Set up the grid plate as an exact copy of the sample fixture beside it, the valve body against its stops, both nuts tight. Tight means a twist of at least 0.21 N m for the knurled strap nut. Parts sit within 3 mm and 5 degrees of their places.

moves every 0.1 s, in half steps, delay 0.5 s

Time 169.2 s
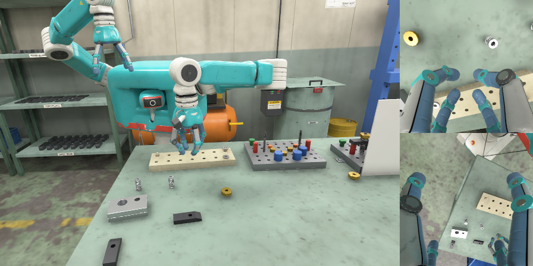C521 R428514454500600500593500464126t500427623i572500623m500572623r428500623e371493484 L486568403501600501414501449029t500522623i521500623m500479624r479500623e550524435

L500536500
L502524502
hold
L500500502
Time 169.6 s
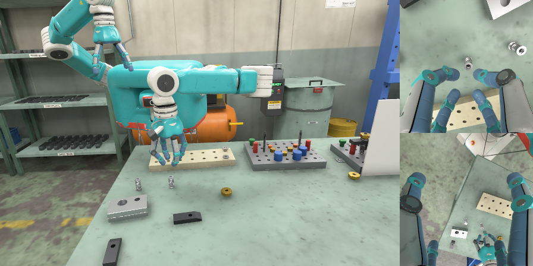C521 R428514454500600500593500464126t500427623i572500623m500572623r428500623e371493484 L477574398501600500414501449029t500522623i521500623m500479624r479500623e541527431

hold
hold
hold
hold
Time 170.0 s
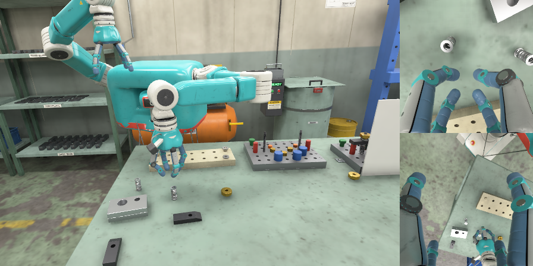C521 R428514454500600500593500464126t500427623i572500623m500572623r428500623e371493484 L477580398500600500414500449029t500522623i521500623m500479624r479500623e541529430

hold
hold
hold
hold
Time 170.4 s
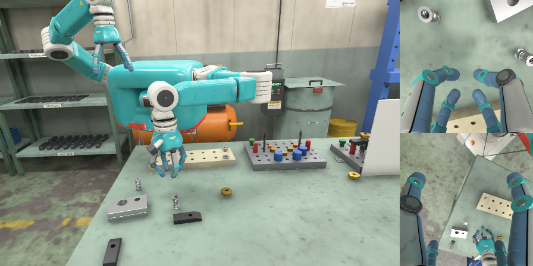C521 R428514454500600500593500464126t500427623i572500623m500572623r428500623e371493484 L476580398500600500414500449029t500522623i521500623m500479624r479500623e541529430

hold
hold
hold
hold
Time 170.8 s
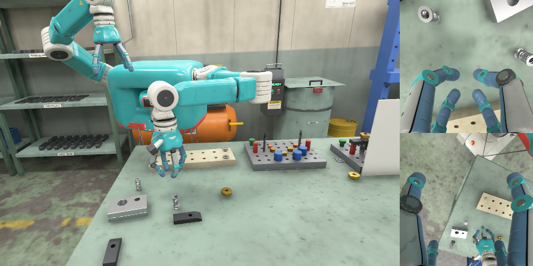C521 R428514454500600500593500464126t500427623i572500623m500572623r428500623e371493484 L477580398500600500414500449029t500522623i521500623m500479624r479500623e541529430

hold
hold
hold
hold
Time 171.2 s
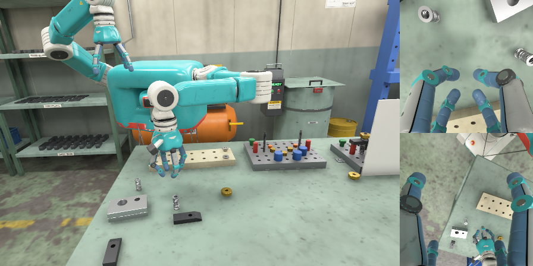C521 R428514454500600500593500464126t500427623i572500623m500572623r428500623e371493484 L477580398500600500414500449029t500522623i521500623m500479624r479500623e541529430

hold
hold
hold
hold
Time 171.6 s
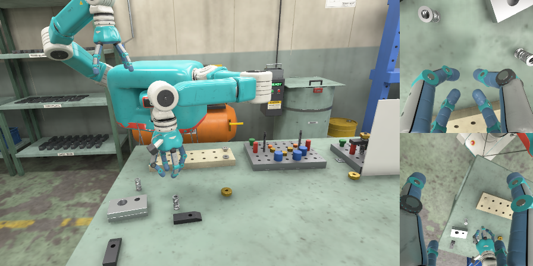C521 R428514454500600500593500464126t500427623i572500623m500572623r428500623e371493484 L477580398500600500414500449029t500522623i521500623m500479624r479500623e541529430

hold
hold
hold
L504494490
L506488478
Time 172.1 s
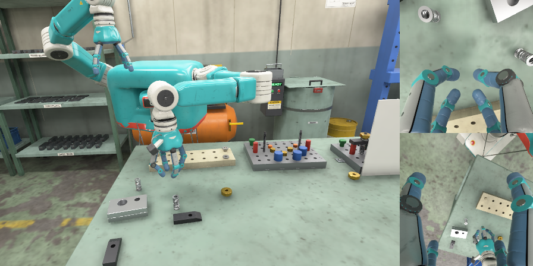C521 R428514454500600500593500464126t500427623i572500623m500572623r428500623e371493484 L477580398500600500414500449029t500522623i521500623m500479624r479500623e541529430

L510484462
L514480448500502502500
L516486444
L514494448500500500500
L512502452
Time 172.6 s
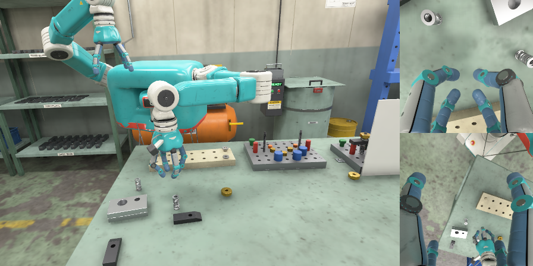C521 R428514454500600500593500464126t500427623i572500623m500572623r428500623e371493484 L477579395500600500414501450029t500522623i521500623m500479624r479500623e541529430

L510506454
L510506462
L508504474
hold
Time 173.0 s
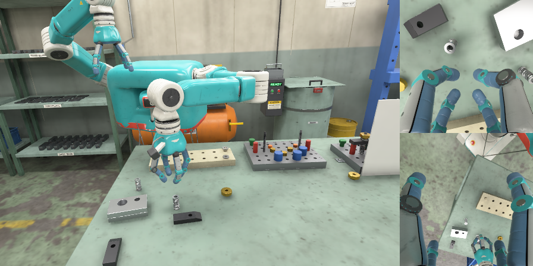C521 R428514454500600500593500464126t500427623i572500623m500572623r428500623e371493484 L480578384500600501413500450029t500522623i521500623m500479624r479500623e537529429

hold
L500496502
hold
hold
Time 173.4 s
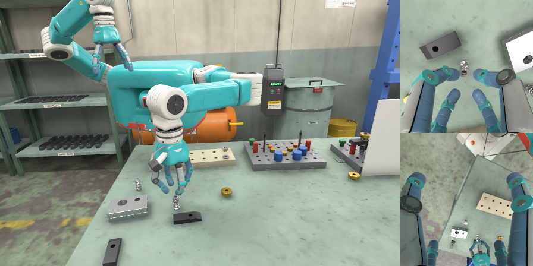C521 R428514454500600500593500464126t500427623i572500623m500572623r428500623e371493484 L482580375500600501413500450029t500522623i521500623m500479624r479500623e533530427

hold
L500508500
L500518500
L502520500
L502516502
L502514502
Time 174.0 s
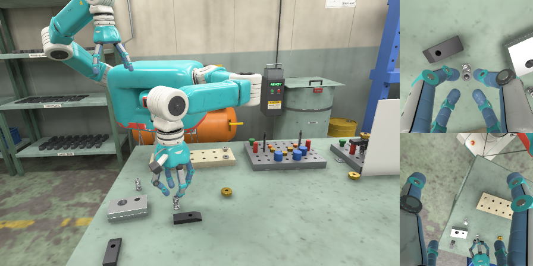C521 R428514454500600500593500464126t500427623i572500623m500572623r428500623e371493484 L482580375500600500413500450029t500522623i521500623m500479624r479500623e533530427

L500512502
L500506500
hold
hold
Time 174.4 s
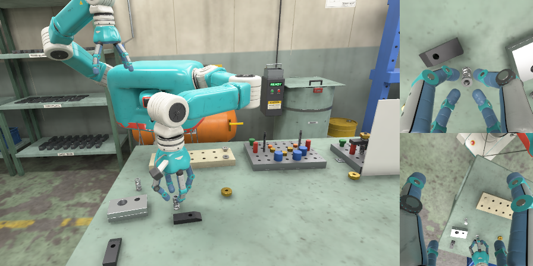C521 R428514454500600500593500464126t500427623i572500623m500572623r428500623e371493484 L482584375500600501413500450029t500522623i521500623m500479624r479500623e533532427

hold
Lt500495500i495500500m500506500r504500501
hold
Lt500495500i495500500m500506499r504500500
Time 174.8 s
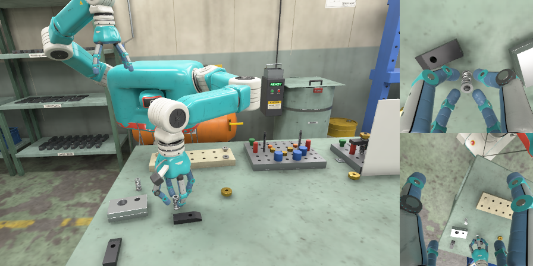C521 R428514454500600500593500464126t500427623i572500623m500572623r428500623e371493484 L482586375500600501413500450029t500522623i521500623m500479624r479500623e533533427

Lt500495500i495500500m500506500r506500500
Lt500495500i495500500m500506500r506500500
Lt500495500i495500500m500505500
Li495500500r506500500
Lt500500499i494500500m500501499r501500499
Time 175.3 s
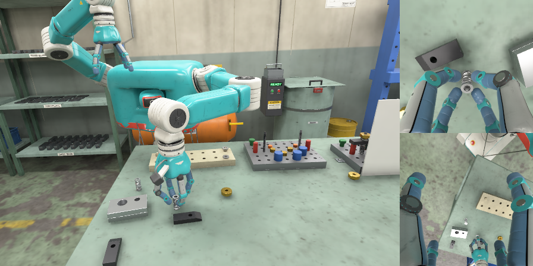C521 R428514454500600500593500464126t500427623i572500623m500572623r428500623e371493484 L482586375500600501413500450019t500516623i517500623m500484623r482500623e533533427

Lt500496498i496500498m500507497r506500497
Lt500492496i490500494m500513494r511500494
Lt500488494i486500491m500517491r517500491
Li486500491m500517491r517500491
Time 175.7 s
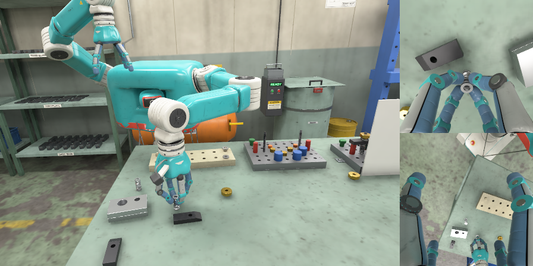C521 R428514454500600500593500464126t500427623i572500623m500572623r428500623e371493484 L482586375500600500413500450013t500513624i513500624m500487624r486500624e533533427

hold
hold
L500490502
L500480502
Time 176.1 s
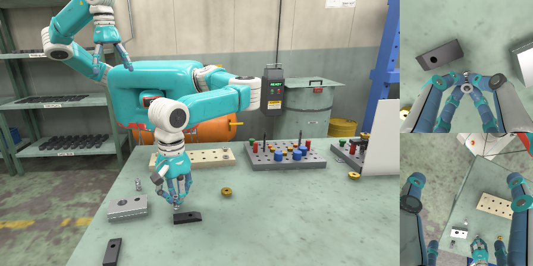C521 R428514454500600500593500464126t500427623i572500623m500572623r428500623e371493484 L482586375500600501413500450010t500512623i511500623m500489624r487500623e533533427

L500472502
L502468502
L502458502
L502446502
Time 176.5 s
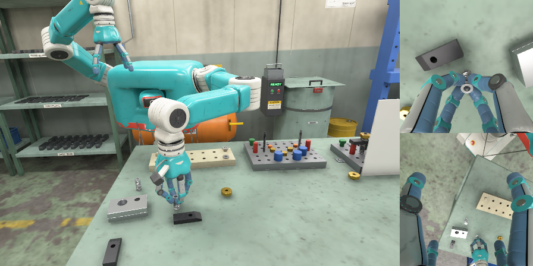C521 R428514454500600500593500464126t500427623i572500623m500572623r428500623e371493484 L482586375500600501413500450010t500512623i511500622m500489624r488500623e533533427

L510436508
L520434514
L542448526500496498500
L560468540500494498500
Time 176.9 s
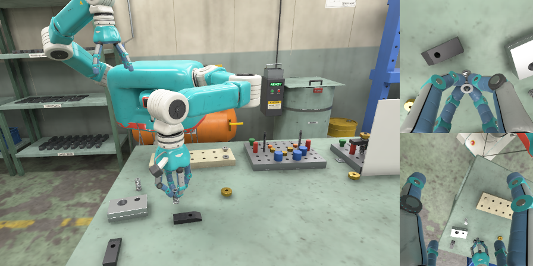C521 R428514454500600500593500464126t500427623i572500623m500572623r428500623e371493484 L483579375500600500413500450010t500512623i511500622m500489624r488500623e533530427

L574482548500494500500
L580488550500494502500
L584488552500494500500
L584488552500494500500
